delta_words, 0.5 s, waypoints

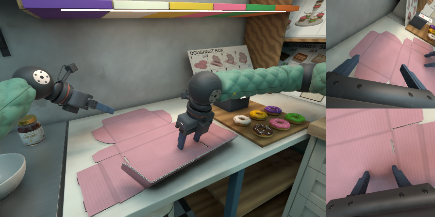R 72 338 479, -15 96 22, 83 0 56, 60. L -231 231 555, 51 61 60, 78 -4 -63, 110. Base. Camera 354, -2 40 91, 100 4 0

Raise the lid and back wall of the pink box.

R down 16 near 1 tipaway 0 open 1 L left 3 down 13 away 6 tipnear 6 cw 1 tipleft 5
